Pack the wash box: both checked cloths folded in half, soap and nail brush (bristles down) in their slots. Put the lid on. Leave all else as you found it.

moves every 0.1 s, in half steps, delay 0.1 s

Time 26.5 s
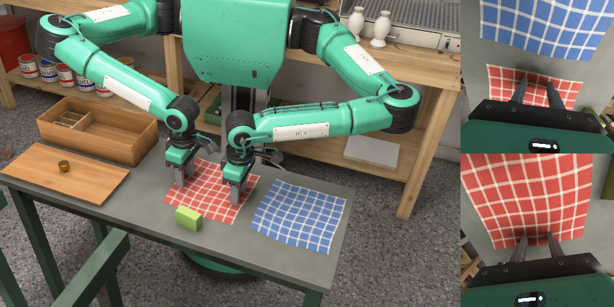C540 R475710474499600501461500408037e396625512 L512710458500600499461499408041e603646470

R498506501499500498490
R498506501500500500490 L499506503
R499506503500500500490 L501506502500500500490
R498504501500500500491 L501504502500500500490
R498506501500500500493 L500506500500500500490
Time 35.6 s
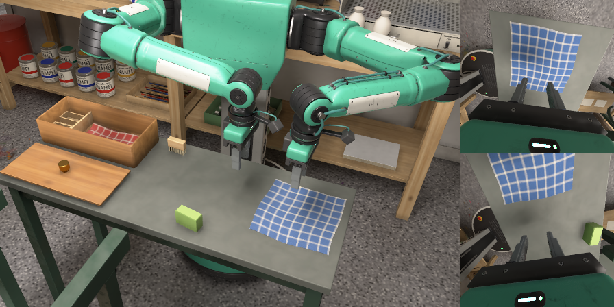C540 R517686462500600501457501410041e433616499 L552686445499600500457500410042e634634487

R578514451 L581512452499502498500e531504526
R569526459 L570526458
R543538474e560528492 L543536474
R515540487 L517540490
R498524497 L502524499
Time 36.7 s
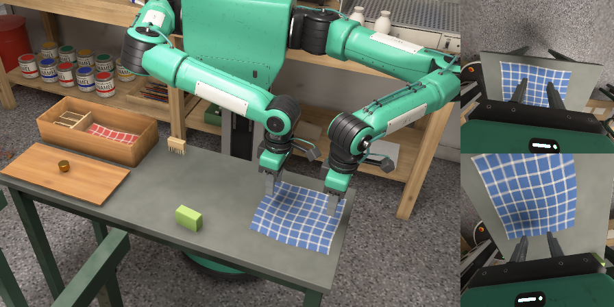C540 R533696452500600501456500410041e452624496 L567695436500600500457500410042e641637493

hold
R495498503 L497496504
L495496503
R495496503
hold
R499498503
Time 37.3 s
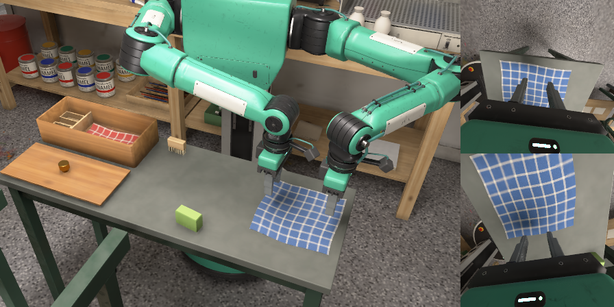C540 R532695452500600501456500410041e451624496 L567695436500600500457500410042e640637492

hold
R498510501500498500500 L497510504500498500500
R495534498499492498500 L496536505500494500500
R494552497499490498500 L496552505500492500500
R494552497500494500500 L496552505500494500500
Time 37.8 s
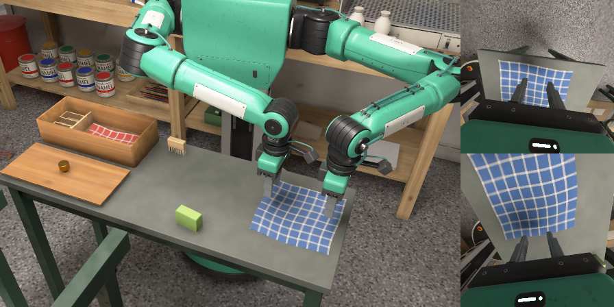C540 R531701452500600500460500408041e451628495 L566701436500600500459500409042e640639492

R497544499 L497544504
R499536503 L499534503
R499522503 L499522503
L498510501
hold
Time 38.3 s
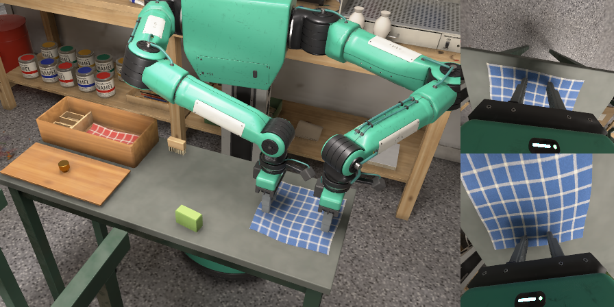C540 R531710451500600500461500408041e451633495 L566710436500600500461500408042e640642492

L498504501500498500500
hold
hold
R499506503500500500490 L499506503500500500490
R499506503500500500490 L499506503500500500490
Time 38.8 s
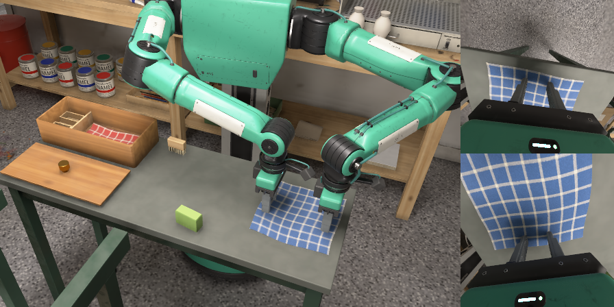C540 R531710451500600500461500408040e452633495 L566710436500600500461500408042e639642491

R497506502500500500490 L498506501500500500490
R497506502500500500490 L498504501500500500490
R498506501500500500490 L498506501500500500490
R498506501500500500490 L499506503500500500490
R498506501500500500491 L499506503500500500490
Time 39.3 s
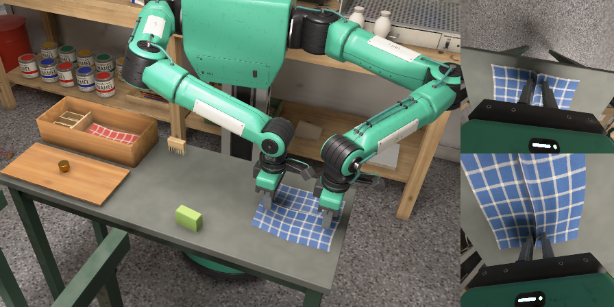C540 R531710451500600500461500408017e452633495 L566710436500600500461500408021e639642491

R498504501500500500493 L499504503500500500493
R498502501 L498500501500500500494
R496500500 L498498501
hold
hold
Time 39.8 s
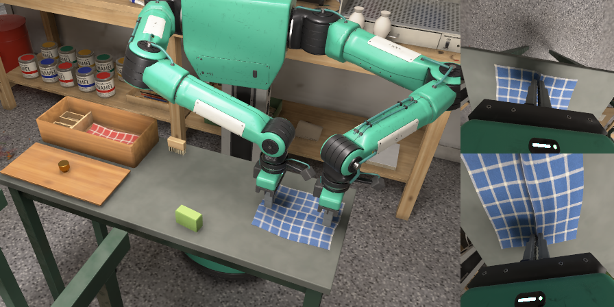C540 R531710451500600501461501408005e452633495 L566710437500600500461500408004e639642491

R498498501498500501495 L498498501500500500495
R498498501498500501511
R498496501
R497492502499500498533 L499498503
R497490502
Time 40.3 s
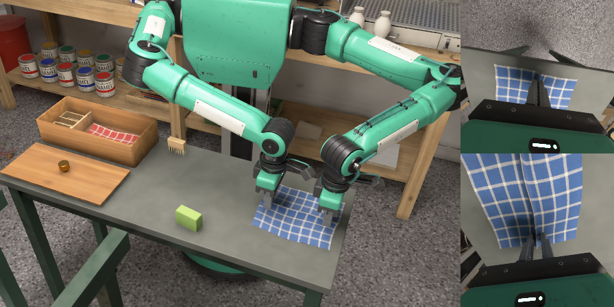C540 R531710451499600500461500408016e452632495 L566710436500600500461500408002e639642491

R498492501500500500500
R501498502
R499502503
R497506504
R499508503
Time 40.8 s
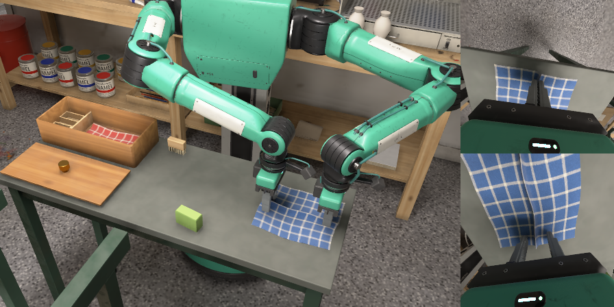C540 R531709451500600500461500408041e451632495 L566710436500600500461500408002e639642491

hold
R499500503500500500490
R499502503500500500490
R498502501500500500490
R498502501499500498490
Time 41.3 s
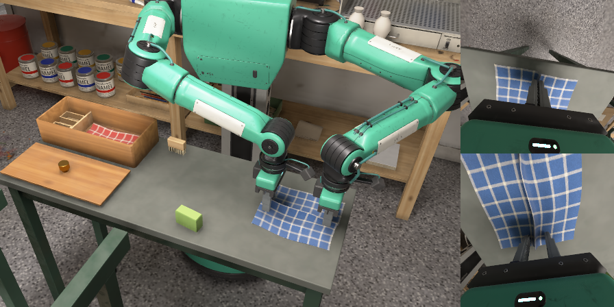C540 R531710451500600500461500408023e452633495 L566710437500600500461500408002e639642491

R499500503499500498490
R499502503500500500490
R498502501500500500494
R498502501500500500494
R498502501
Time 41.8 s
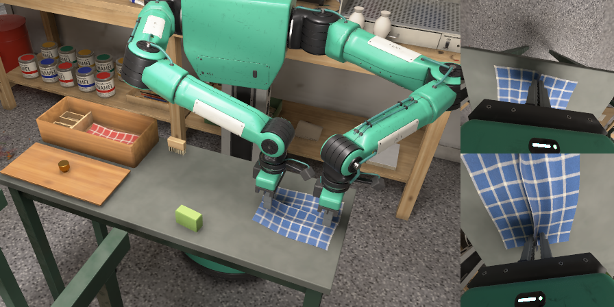C540 R531710451500600500462500408006e451633495 L566710437500600500461500408002e639642491

R497500502
R497496502
R498496501498500501495
hold
hold
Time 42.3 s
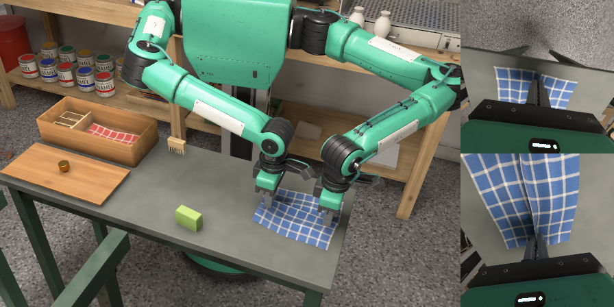C540 R531710451500600500461500408003e452632495 L566710436500600500461500408002e639642491

hold
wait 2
R493466492 L499464503
R490436483e500488500 L499428503e501474502
R494422494e498464505 L499408503e501466502
R501420511e499450507 L499402503500500500500e497468504
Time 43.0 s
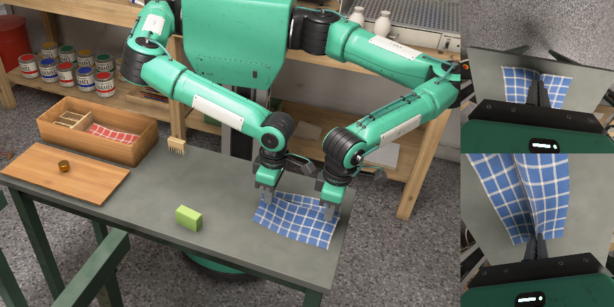C540 R530703449499600500461500408003e451630495 L566703436500600500461500408002e640640492

R504416516e502452508 L497400504
R502414515502500499500 L496402505
R491410512 L486406508
R474412515 L473410513
R449428524 L448426522
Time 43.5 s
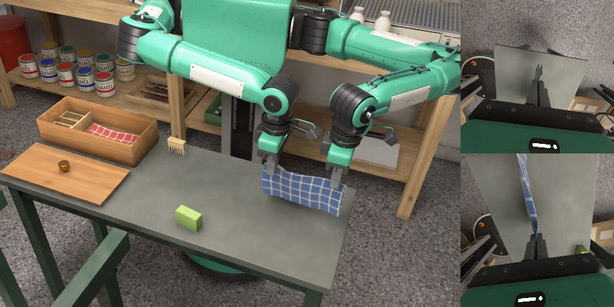C540 R530680452500600500461500408003e449616498 L565676437500600500461500408002e639631492

R427446534 L425444533e458466471
R409468538 L408468540
R404488541 L405488542
R405498542 L403498543
R403500543 L403498543
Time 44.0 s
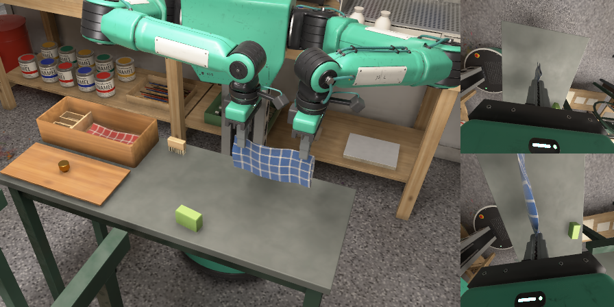C540 R507667461500600500461500408003e422607505 L542664447501600500462500408002e624623482

R401500544501498502500 L403498543e432484465
R400500543e410496544 L401498544e428482467
R400500543 L401498544e422486468
R403498543 L403498543e419490470
R402500542 L403498543501498502500e414492473
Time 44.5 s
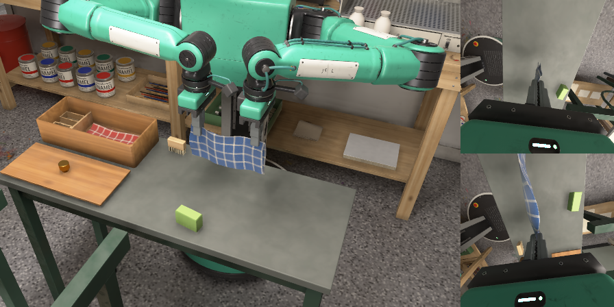C540 R480667473500600500462500407003e396607518 L515664458501600500462500408002e603619472

R402500542 L403498543e414494477
R403500543 L404500545e410492482
R405498542 L404498545e408490488
R405498542 L405498544e404490492
R405498542 L405498542
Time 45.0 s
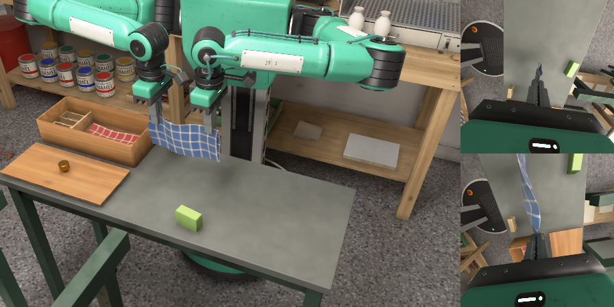C540 R456667483500600500462500407003e378609533 L490664469500600500462500407002e583616469

R405498542 L405498542
R405498542 L405498544
R405498542 L405498544e404494513
R406498541 L407498543e405494519
R407498543 L407498543e405498524
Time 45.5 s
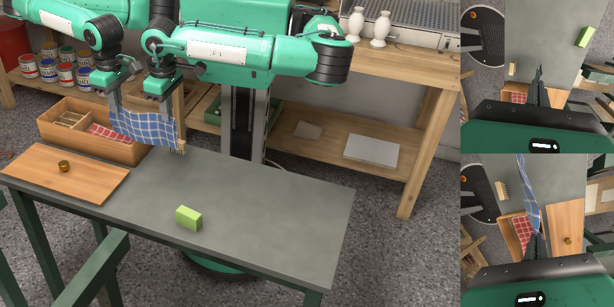C540 R426667495500600500462500407003e358618563 L461664482501600500462500407002e550613471

R406498541 L407500543e404502529
R408502540 L409502542e407504534
R412510540 L415508541e412508536
R434528530 L435528532e432520527
R458548519 L458550519e456530516
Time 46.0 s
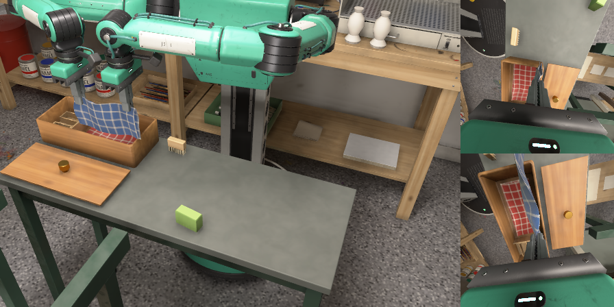C540 R402669506500600500462500407003e352625583 L437665492501600500462500407002e529614479

R482562508501498502500 L482564508e477536504
R497566504 L497568504e491538496
R506562510 L506566510e496538493
R508558518 L510560522e499532494
R512548530 L515552535e502526495
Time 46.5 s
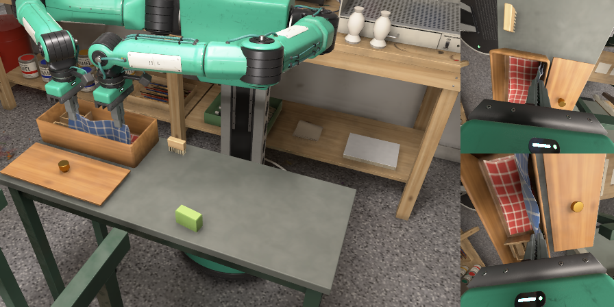C540 R396687509500600501463500407003e350633590 L431684496500600500462500407002e523624479

R516538537 L518546545e500524496
R517532539 L519542546e503520496
R516532537 L518538545e499518498
R515532535 L518540540e499520498
R514528529 L516538537e496518500
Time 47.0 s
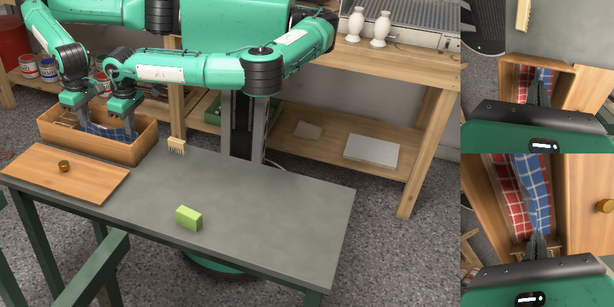C540 R400697518500600500463500407003e350636596 L435696506500600499462499407002e523628478

R512528525 L513534532
R509524520 L512528525
R506512510 L509516516
R505502504
hold
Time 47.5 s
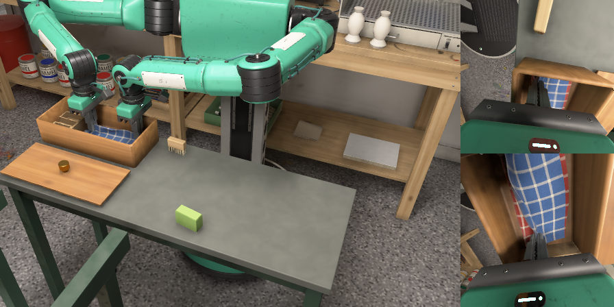C540 R402704524500600500463500407003e350638600 L438704514500600500462500407002e522632478

hold
R501498502
hold
R503498501 L503500501
R505498502 L505500502
hold
R503498501
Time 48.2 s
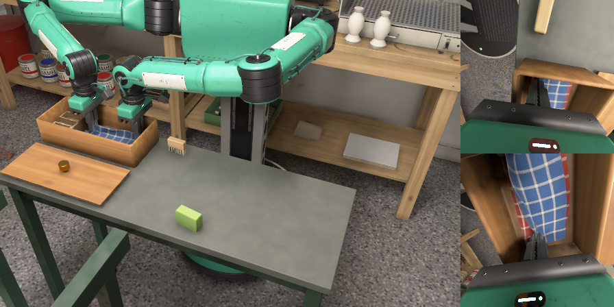C540 R402704524500600500463500407003e350638599 L439705514500600500462500407002e523632478

L503498501
hold
R503498501500500500510 L503498501500498500511
hold
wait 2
R505484509 L502482503
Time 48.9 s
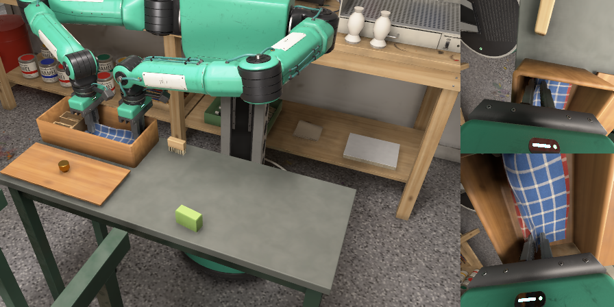C540 R402705524500600500463500407013e350638599 L439705513500600500463500407013e523632478

R512458525 L504450507
R515430531 L509422508
R511408515 L512404505e514446501
R519412485500502500500 L529412495
R543440450500504500500e499460418 L565438484
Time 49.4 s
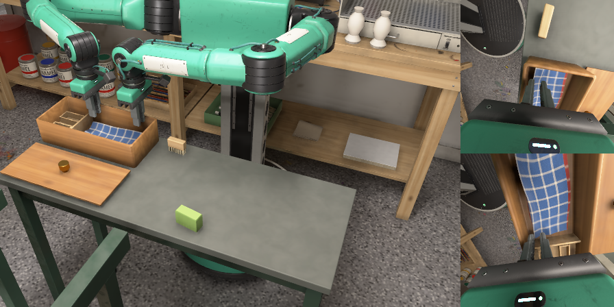C540 R405688528500600500463500407013e350635601 L441687514500600500463500407013e527621478

R563472425500504500540e506450384 L592466476500500500528
R572490416500504500500 L603480472
R571498419500504500500 L605486475
R571500419500504500500 L605486475e604492476
R571502419500506500500 L605488475e605494482
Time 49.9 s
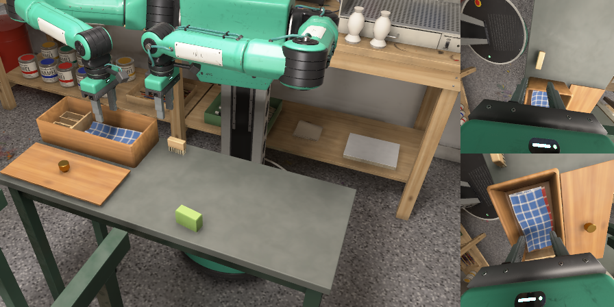C540 R420683509500600500460500408053e354626573 L464679508500600500463499407041e548618470

R570502417497506499500 L605488475e608498487
R570502417497504499500 L605488475e613498493
R570502417500504500500 L605488475
R570500417500504500500 L607488474
R570500417497504499500 L606488472
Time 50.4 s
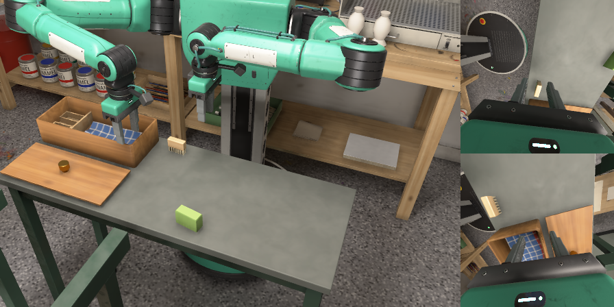C540 R441684483500600501455501411053e371620537 L495675500500600500463500407041e585617469

R571502419497506499500e570496417 L605486475
R571502419e575496421 L604486476
R570500417497504499500 L605488475
R567500416497506499500 L605488475e615514550
R567502416 L605488475499500498500e611514559
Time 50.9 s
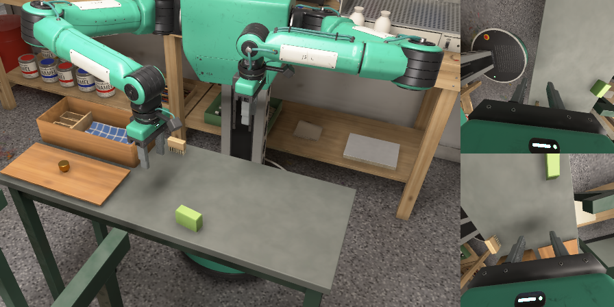C540 R459685462500600501451501413053e387619520 L521672494499600500463500407041e612620476

R568502418498504501500 L604486476e605518565
R566508421498506501500 L602486477e597522569
R561518424 L599486476e590522573
R546532439497504499500 L589488479
R524542466 L569490484
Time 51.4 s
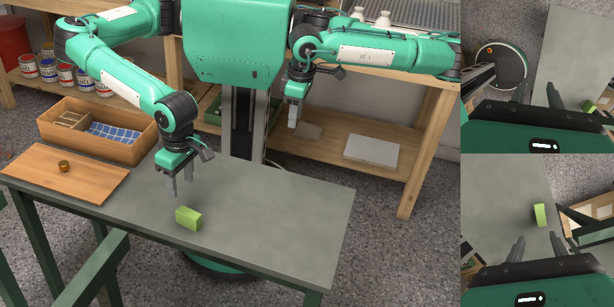C540 R479688437500600501447501415053e415624502 L552669486499600500463500407041e645626499

R505538488 L541492491
R495520498 L515494498
hold
hold
hold
